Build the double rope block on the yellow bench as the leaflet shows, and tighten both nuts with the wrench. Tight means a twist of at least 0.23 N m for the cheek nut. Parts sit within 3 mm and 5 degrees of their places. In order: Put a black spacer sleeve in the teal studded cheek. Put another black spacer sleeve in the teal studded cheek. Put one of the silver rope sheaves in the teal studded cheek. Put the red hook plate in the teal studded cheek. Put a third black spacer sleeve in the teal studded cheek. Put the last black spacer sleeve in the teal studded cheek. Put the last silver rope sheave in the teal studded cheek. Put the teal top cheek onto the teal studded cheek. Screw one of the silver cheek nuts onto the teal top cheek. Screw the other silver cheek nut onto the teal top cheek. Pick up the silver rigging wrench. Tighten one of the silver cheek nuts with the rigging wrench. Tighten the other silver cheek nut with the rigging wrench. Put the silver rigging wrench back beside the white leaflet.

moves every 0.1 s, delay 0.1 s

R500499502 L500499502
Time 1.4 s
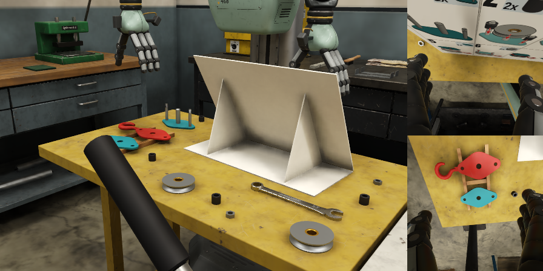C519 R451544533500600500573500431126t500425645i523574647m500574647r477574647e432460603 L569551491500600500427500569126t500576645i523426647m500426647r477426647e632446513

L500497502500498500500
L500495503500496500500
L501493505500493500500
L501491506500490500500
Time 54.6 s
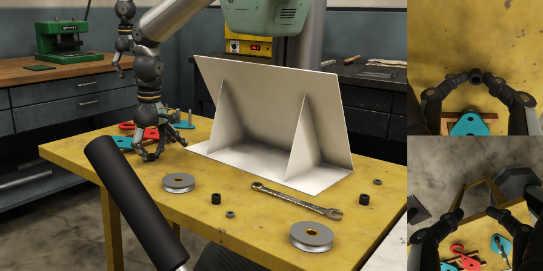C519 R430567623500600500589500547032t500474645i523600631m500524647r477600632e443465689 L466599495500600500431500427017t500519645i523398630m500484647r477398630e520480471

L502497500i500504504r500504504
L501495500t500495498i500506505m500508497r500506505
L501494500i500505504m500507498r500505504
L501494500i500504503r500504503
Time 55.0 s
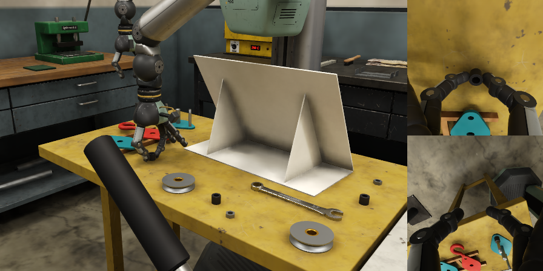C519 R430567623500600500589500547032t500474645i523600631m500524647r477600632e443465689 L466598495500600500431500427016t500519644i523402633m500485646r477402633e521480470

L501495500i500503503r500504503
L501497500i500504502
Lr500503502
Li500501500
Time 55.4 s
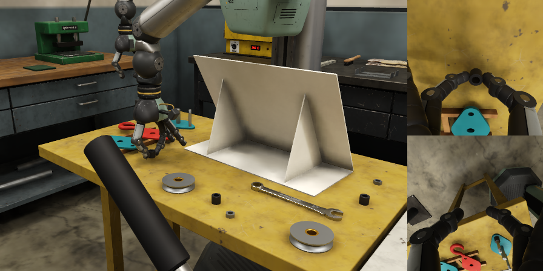C519 R430567623500600500589500547032t500474645i523600631m500524647r477600632e443465689 L466596495500600500431500427016t500519644i523406636m500485646r477407637e521479470

hold
L501497500r500502501
L501493500
L502489500r500503502
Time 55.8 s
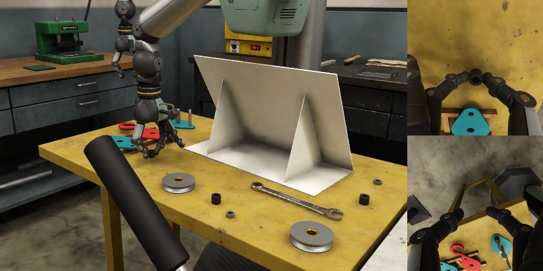C519 R430567623500600500589500547032t500474645i523600631m500524647r477600632e443465689 L466596495500600500431500427016t500519644i523412640m500485646r477409638e521479470

L502485500r500503502
L501481500
L501478500
L501475503e501484501
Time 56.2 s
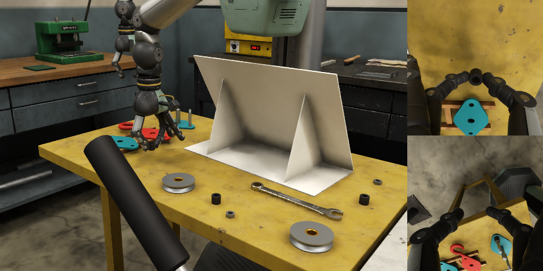C519 R430567623500600500589500547032t500474645i523600631m500524647r477600632e443465689 L466590495500600500431500427016t500519644i523412640m500485646r477412640e523475469

L500471507
L497473512
L493479519
L491486525
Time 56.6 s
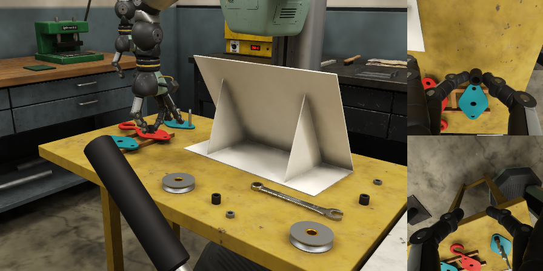C519 R430567623500600500589500547032t500474645i523600631m500524647r477600632e443465689 L466578498500600500431500427016t500519644i523412640m500485646r477413641e523468470

L490493528
L490497530
L491499530
L491499530e479500519
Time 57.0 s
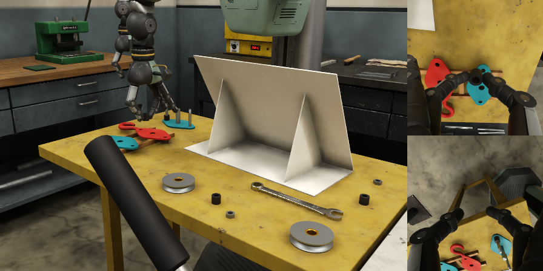C519 R430567623500600500589500547032t500474645i523600631m500524647r477600632e443465689 L461575510500600500431500427016t500519644i523412640m500485646r477413641e516467475

L492499528
L494498530
L499499531
L505499531
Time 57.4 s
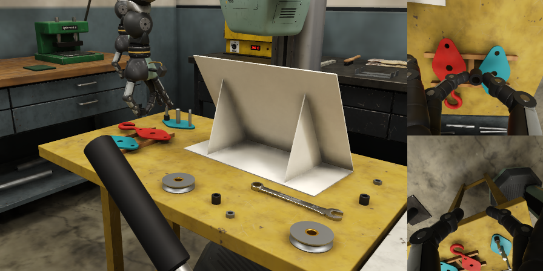C519 R430567623500600500589500547032t500474645i523600631m500524647r477600632e443465689 L457574523500600499432500427016t500519644i523412640m500485646r477413641e508467482

L510499529
L515499527
L519499526
L522498524
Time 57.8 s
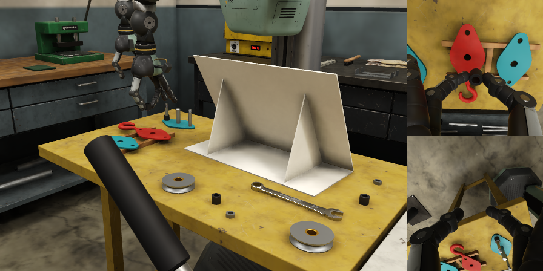C519 R430567623500600500589500547032t500474645i523600631m500524647r477600632e443465689 L460574537500600499431500427016t500519644i523412640m500485646r477413641e504468487

L523497523e495498507
L523498522
L523499522
L523499522
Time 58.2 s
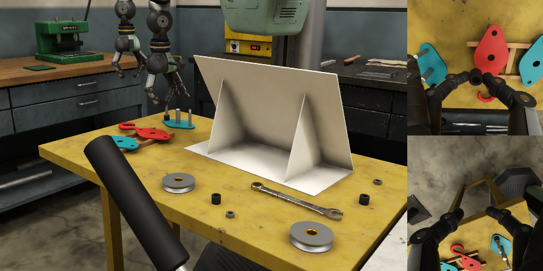C519 R430567623500600500589500547032t500474645i523600631m500524647r477600632e443465688 L470574547500600499431499427016t500519644i523412640m500485646r477413641e502468490

L522499522
L522500523
L523500523
L522500521
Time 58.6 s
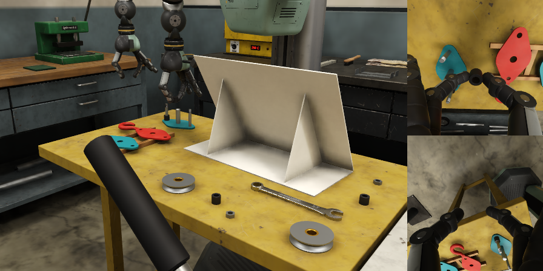C519 R430567623500600500589500547032t500474645i523600631m500524647r477600632e443465688 L479574557500600500431500427016t500519644i523412640m500485646r477413641e499469494

L521501520e491501516
L517502516
L513504512
L509506507
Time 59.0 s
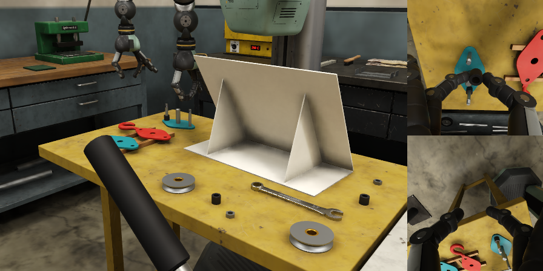C519 R430567623500600500589500547032t500474645i523600631m500524647r477600632e443465688 L487574566500600499431499427016t500519644i523412640m500485646r477413641e495470501

L505507502
L502506500500500500500
L501502499
hold
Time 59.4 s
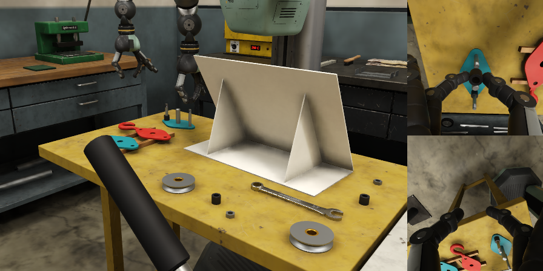C519 R430567623500600500589500547032t500474645i523600631m500524647r477600632e443465688 L489577568500600499431500427016t500519644i523412640m500485646r477413641e494473502

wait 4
L501499499
hold
hold
hold
L502501499
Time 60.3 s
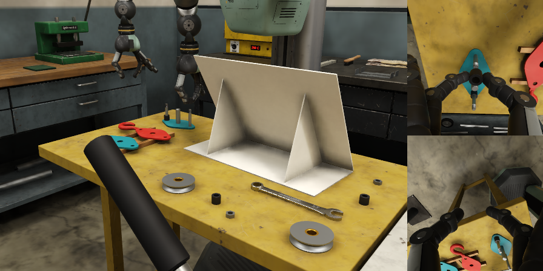C519 R430567623500600500589500547032t500474645i523600631m500524647r477600632e443465688 L489577568500600499431500427016t500519644i523412640m500485646r477413641e494473502

L502502499
L502504499
L502505499
L503506499
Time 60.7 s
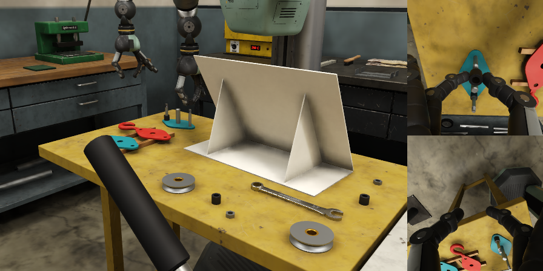C519 R430567623500600500589500547032t500474645i523600631m500524647r477600632e443465688 L489579567500600499431500427016t500519644i523412640m500485646r477413641e494474502

L503506499
L502505500
L501503500
hold
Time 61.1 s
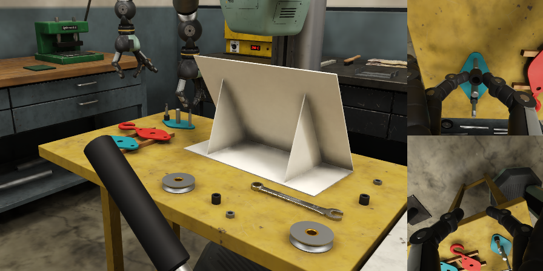C519 R430567623500600500589500547032t500474645i523600631m500524647r477600632e443465688 L490582567500600499431500427016t500519644i523412640m500485646r477413641e494476502

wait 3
L501500500
L501502500
L501503500
L501503500
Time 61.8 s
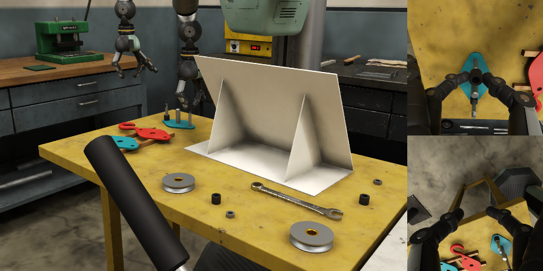C519 R430567623500600500589500547032t500474645i523600631m500524647r477600632e443465688 L490582567500600499431500427016t500519644i523412640m500485646r477413641e494477502

L501503500
L501503500
L502502499
L502502499
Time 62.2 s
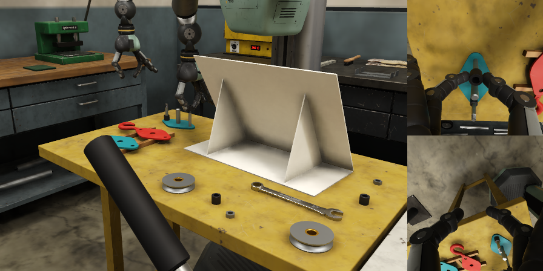C519 R430567623500600500589500547032t500474645i523600631m500524647r477600632e443465688 L489584568500600499431500427016t500519644i523412640m500485646r477413641e493478503

L501502500
L501501500
hold
hold
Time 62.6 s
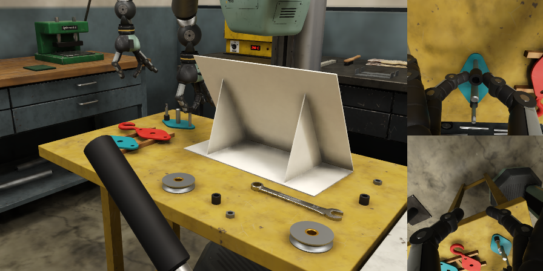C519 R430567623500600500589500547032t500474645i523600631m500524647r477600632e443465688 L489585568500600499431500427016t500519644i523412640m500485646r477413641e493479503

L502502499
L502505499
L501508500
L501510500
L502511499
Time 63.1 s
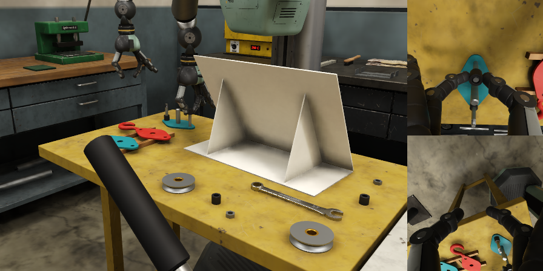C519 R430567623500600500589500547032t500474645i523600631m500524647r477600632e443465688 L489587568500600499431500427016t500519644i523412640m500485646r477413641e493480503

L502510499
L502510499
L502511499
L501509500
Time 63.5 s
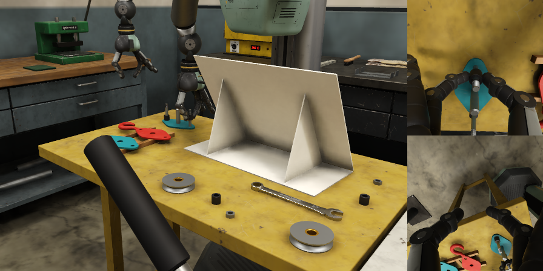C519 R430567623500600500589500547032t500474645i523600631m500524647r477600632e443465688 L490592567500600499431500427016t500519644i523412640m500485646r477413641e493484503

L501507500
L501506500
L501505500
L502504500
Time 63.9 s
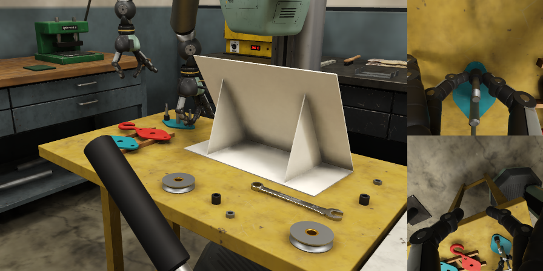C519 R430567623500600500589500547032t500474645i523600631m500524647r477600632e443465688 L489596568500600499431500427016t500519644i523412640m500485646r477413641e493487504

L502503500
hold
hold
Lt500498500i500497498m500504499
Lt500499500i500499500m500500501
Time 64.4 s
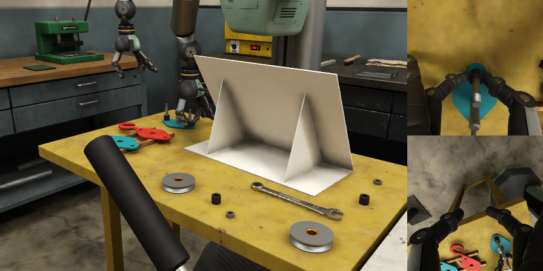C519 R430567623500600500589500547032t500474645i523600631m500524647r477600632e443465688 L490597568500600499431500427016t500519644i523412640m500485646r477413641e493488504

Lt500501500m500499500
Lm500499500
Lt500501500i500501500m500498500
Lt500502500i500500501m500498500
Lt500506500i500499499m500494500r500499499
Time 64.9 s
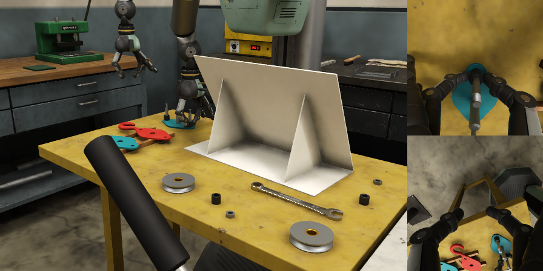C519 R430567623500600500589500547032t500474645i523600631m500524647r477600632e443465688 L490597568500600499431500427018t500520645i523412641m500484646r477413641e493488504

Lt500511500i500492495m500488500r500492495
Lt500512500i500490493m500487500r500489492
Lt500508500m500488500r500489491
Lt500501500i500495496m500497500r500495496
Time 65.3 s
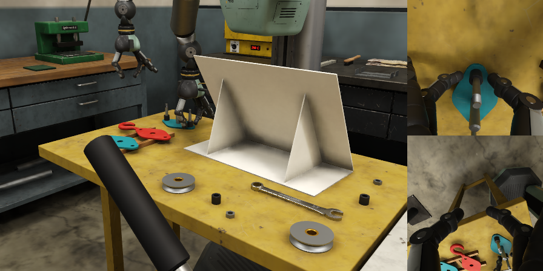C519 R430567623500600500589500547032t500474645i523600631m500524647r477600632e443465688 L490598568500600499431500427038t500529645i523406637m500473646r477404635e493488504

Lt500498500i500494494m500502500
Li500495496
Li500495496r500496496
Lr500496496
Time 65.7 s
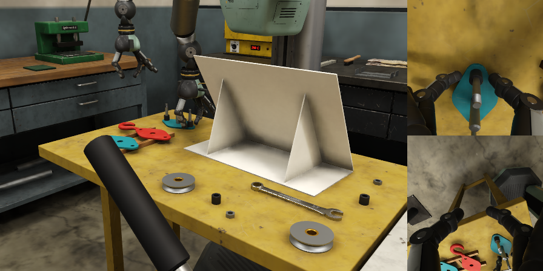C519 R430567623500600500589500547032t500474645i523600631m500524647r477600632e443465688 L490598568500600499431500427038t500529645i523399630m500473646r477401633e493488504

hold
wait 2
L501495500
L501490500
L502485499e499486500
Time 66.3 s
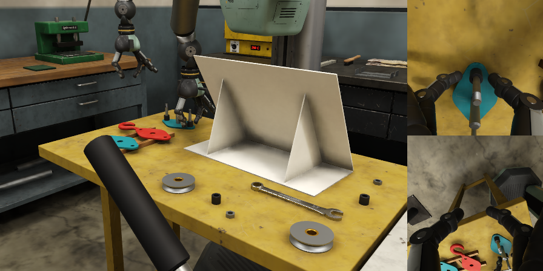C519 R430567623500600500589500547032t500474645i523600631m500524647r477600632e443465688 L490596568500600499431500427037t500528645i523397629m500474646r477402633e493488504

Re500501499 L502481499
L501476500
L500473500
L501473499
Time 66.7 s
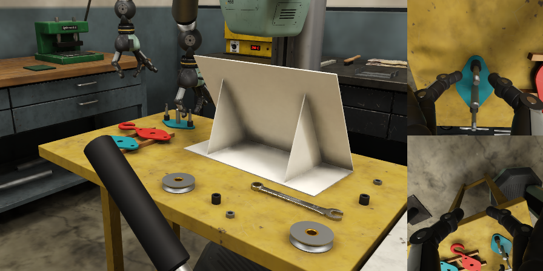C519 R430567623500600500589500547032t500474645i523600631m500524647r477600632e443465689 L490587568500600499431500427037t500528645i523397629m500474646r477402633e493480504

L501474499
L501476499
L502480500
L502484500
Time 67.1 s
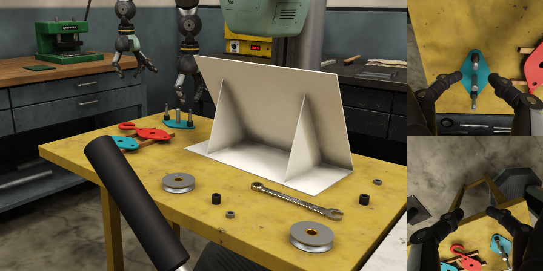C519 R430567623500600500589500547032t500474645i523600631m500524647r477600632e443465688 L489576567500600500432500427037t500528645i523397629m500474646r477402633e494473502

L502489499500500501500
L501494499
hold
hold
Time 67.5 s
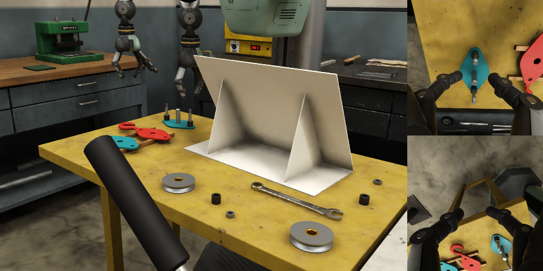C519 R430567623500600500589500547032t500474645i523600631m500524647r477600632e443465688 L490572567499600500432499427037t500528645i523397629m500474646r477402633e495469501

Lr500498498
L502500500t500506503i500504503m500493502r500501501
Lt500522505i500511508m500480504r500506504
Lt500538503i500522514m500462502r500514509
Lt500538499i500523513m500461499r500521511
Lt500532496i500518510m500474497r500518509
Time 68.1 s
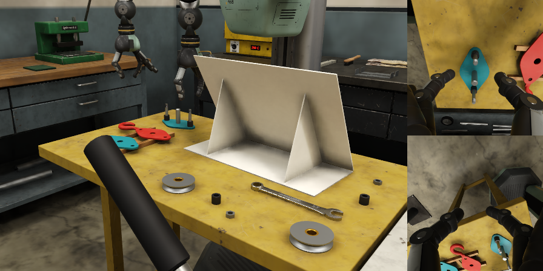C519 R430567623500600500589500547032t500474645i523600631m500524647r477600632e443465688 L490572567499600500432499427071t500545649i523408637m500456650r477408638e495469501

Lt500518496m500485497
Lt500509497
Lm500496499
L501499499t500500498i500503500m500501499r500502500
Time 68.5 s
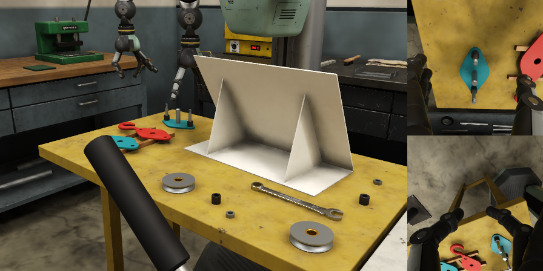C519 R430567623500600500589500547032t500474645i523600631m500524647r477600632e443465688 L490572567499600500431499427126t500574646i523425646m500427647r477425646e495469501

L498499497t500496499i500506500m500505500r500506500
L494498493t500492500i500509500m500508500r500509500
L490498489t500490500i500510500m500510500r500510500
L487498485t500490500i500510500m500510500r500510500
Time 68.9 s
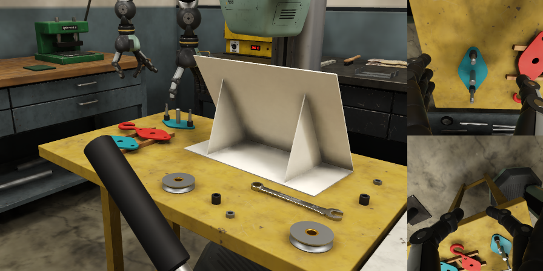C519 R430567623500600500589500547032t500474645i523600631m500524647r477600632e443465688 L488572566499600500432499427122t500571645i523432647m500431647r477432647e496469500

L484499481t500492500i500504500m500503500r500504500
L480500477t500497500i500504500m500503500r500504500
L476499472t500501500m500502500
L473498469t500500499
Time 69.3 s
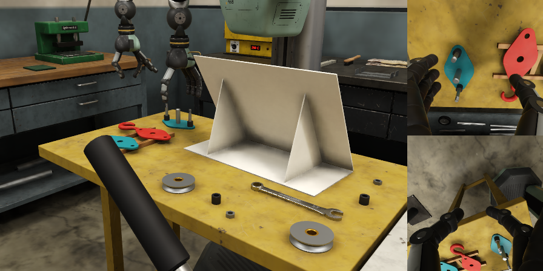C519 R430567623500600500589500547032t500474645i523600631m500524647r477600632e443465688 L480572558499600500432499427104t500561646i523440647m500439647r477440647e499468494

L472498468t500498499e509494489
L473498468t500498500i500501500r500502500
L472498467t500500499i500500499r500501500
L472498466t500499500m500499500
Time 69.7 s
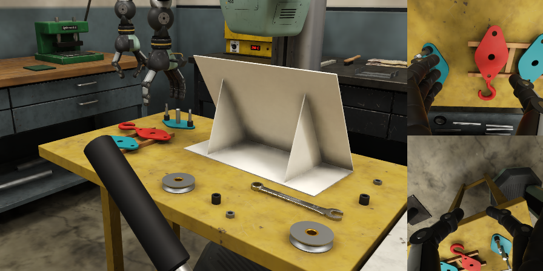C519 R430567623500600500589500547032t500474645i523600631m500524647r477600632e443465688 L468571544499600500431499427102t500560645i523442647m500441647r477442647e504466488

L477499464t500495500i500501500m500502500r500502500
L481499462t500499500i500500501m500499500r500499500
L487499460500500500500i500500501m500501499r500499500
L494499459i500499500r500499500
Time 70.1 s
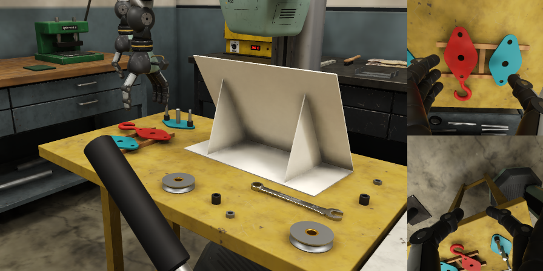C519 R430567623500600500589500547032t500474645i523600631m500524647r477600632e443465689 L456571529500600500431499427099t500558645i523442647m500442647r477443647e507466484

L501500459e514496487
L508500459i500500499
L514501460
L518502462
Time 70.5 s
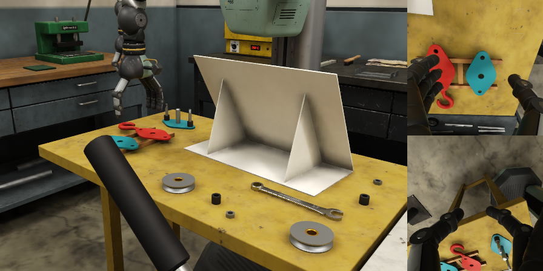C519 R430567623500600500589500547032t500474645i523600631m500524647r477600632e443465689 L456572510500600500431500427099t500559645i523442647m500442646r477442647e514465478

L522502463
L524502463
L524502463
L524502463e524499486
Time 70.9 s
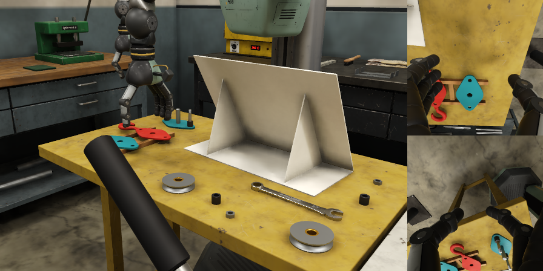C519 R430567623500600500589500547032t500474645i523600631m500524647r477600632e443465689 L464573493500600500431500427099t500559645i523442646m500442646r477442647e526465468

L523501463
L522501464e525505488
L523503464e527512487
L523503464
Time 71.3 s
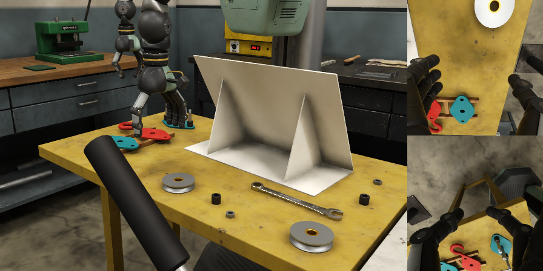C519 R430567623500600500589500547032t500474645i523600631m500524647r477600632e443465689 L474574477500600500431500427099t500559645i523442646m500442646r477442647e538466462

L523506464
L522510465
L516516473e512516495
L511521482
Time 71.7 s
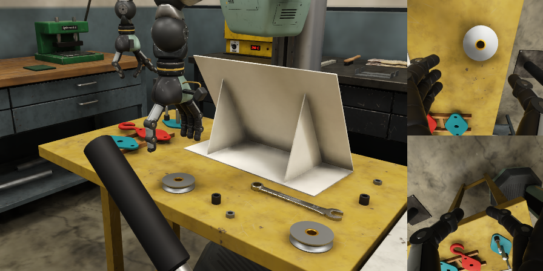C519 R430567623500600500589500547032t500474645i523600631m500524647r477600632e443465689 L484577461500600500431500427099t500559645i523442646m500442646r477442647e550470457

L507522491
L503520497
L501516501
L501511501
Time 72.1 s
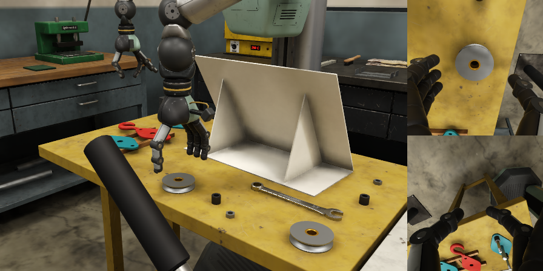C519 R430567623500600500589500547032t500474645i523600631m500524647r477600632e443465689 L487586455500600500431500427099t500559645i523442646m500442646r477442647e551476457

L501505501
hold
hold
hold
hold
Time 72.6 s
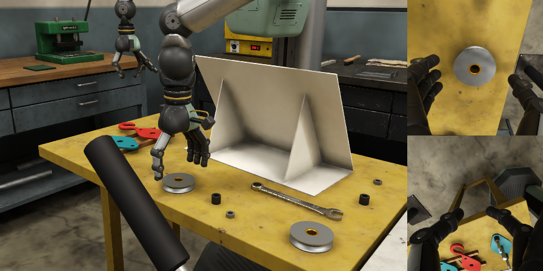C519 R430567623500600500589500547032t500474645i523600631m500524647r477600632e443465689 L487590456500600500431500427099t500559645i523442646m500442646r477442647e550478457

hold
L500498502
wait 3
L501502501t500497500i500504500m500504500r500503500
L501505501t500498500i500502500m500503500r500501500
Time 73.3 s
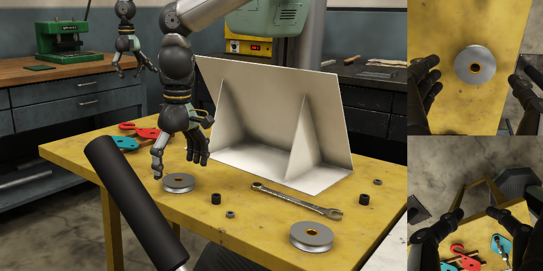C519 R430567623500600500589500547032t500474645i523600631m500524647r477600632e443465689 L487589456500600500431500427099t500559645i523442646m500442646r477442647e550478457

L501508501t500495501i500503501m500504501r500502501
L502511500t500498500i500502500m500502500r500502500
L502512500499500500500i500503500m500502500r500501500
L501511501t500498500i500503500m500503500r500502500
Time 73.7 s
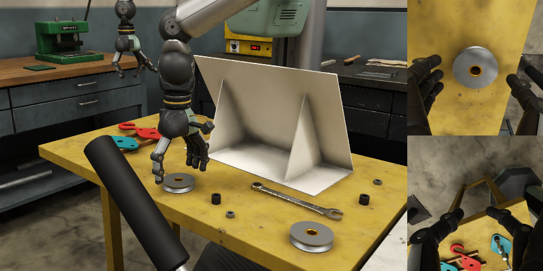C519 R430567623500600500589500547032t500474645i523600631m500524647r477600632e443465689 L487593456500600500431500427093t500556645i523445647m500446647r477444647e549479457

L501509501t500500499i500500501m500499500r500501500
L500507501i500499500m500499500
L500505501
L501503501
